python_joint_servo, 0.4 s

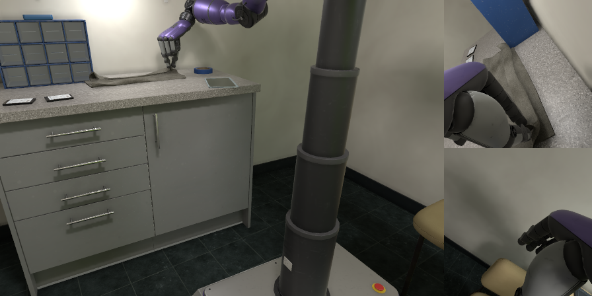R joints 70 5 -66 109 34 -114 78, 658 82 1328, 0 0 -100, 100 0 0, 168, tips 26 -18 216, 37 182 218, 7 183 219, -22 184 213, -49 181 180. L joints 23 38 101 64 -66 -93 83, -69 1142 975, -1 -1 -100, 99 17 -1, 0, tips 26 -67 219, 29 -94 221, 11 -79 109, -17 -75 98, -39 -73 89. Torso joints 760. Camera -663 -636 1231, 43 82 -39, 89 -46 0
right.servo_j([1.216, 0.084, -1.154, 1.895, 0.595, -1.994, 1.355])
right.gripper.move(0.168)
right.move_thumb(0.026, -0.018, 0.216)
right.move_index(0.037, 0.182, 0.218)
right.move_middle(0.007, 0.183, 0.219)
right.move_ring(-0.022, 0.184, 0.213)
right.move_little(-0.049, 0.181, 0.180)
left.servo_j([0.403, 0.662, 1.759, 1.116, -1.161, -1.627, 1.446])
left.gripper.move(0.000)
left.move_thumb(0.026, -0.067, 0.219)
left.move_index(0.029, -0.094, 0.221)
left.move_middle(0.011, -0.079, 0.109)
left.move_ring(-0.017, -0.075, 0.098)
left.move_little(-0.039, -0.073, 0.089)
torso.move(0.760)

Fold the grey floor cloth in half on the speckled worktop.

left.servo_j([0.404, 0.661, 1.758, 1.114, -1.159, -1.625, 1.448])
left.move_thumb(0.030, -0.106, 0.204)
left.move_index(0.035, -0.056, 0.205)
left.move_middle(0.011, -0.079, 0.110)
left.move_ring(-0.017, -0.075, 0.097)
left.move_little(-0.038, -0.073, 0.089)
